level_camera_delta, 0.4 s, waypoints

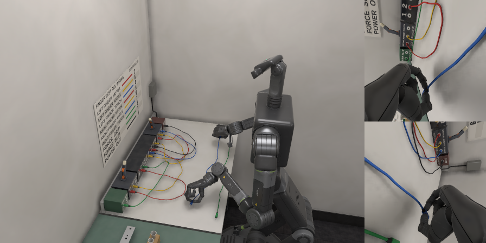R 230 1251 1829, 16 77 62, -96 -2 28, 1, tips 18 35 107, 19 57 108, 7 44 62, -10 42 56, -22 42 50. L 31 1264 1259, -25 76 -60, 93 2 -37, 0, tips 17 -35 106, 22 -57 109, 7 -44 62, -10 -41 56, -22 -41 51. Base. Camera 1296, -1 53 85, 100 1 0

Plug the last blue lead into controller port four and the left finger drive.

R434489459493471490499t502510495i501491495m500500499r499501500l500500500 L462477523498524499499t501491496i499509494m500500499r499499499l500500500 B500500500
